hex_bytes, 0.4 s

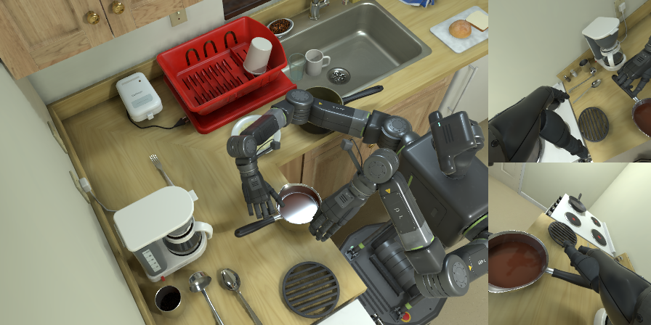R -18 1355 679, 3 100 -3, 34 -4 -94, 0, tips 64 95 80, 23 81 105, 5 84 111, -13 79 106, -32 69 91. L 165 1130 520, 0 100 0, 86 0 50, 96, tips 15 12 123, 21 -106 124, 4 -106 125, -13 -107 122, -28 -104 102. Camera 1485, -5 85 53, 100 6 0

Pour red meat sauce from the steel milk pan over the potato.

76D9A483895870E63EFFF8008008008008008008008008008008008008008008008017FF801800800800000800800800800800800800800800800800800800800800
